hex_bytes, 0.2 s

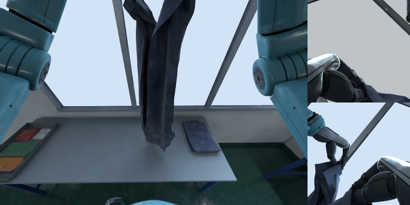R 53 -69 445, -34 77 55, -29 -64 71, 0, tips 14 40 126, 22 50 126, 6 51 127. L -60 -68 545, 35 71 61, -29 70 -65, 0, tips 17 -39 125, 22 -53 126, 6 -47 126. Base. Head 0 40. Camera 1019, 0 64 77, 100 0 0

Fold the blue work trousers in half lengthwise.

800800800800800800FFF800800800800800800800800800800800800800800800FFF800800800800800800800800800800800800800800
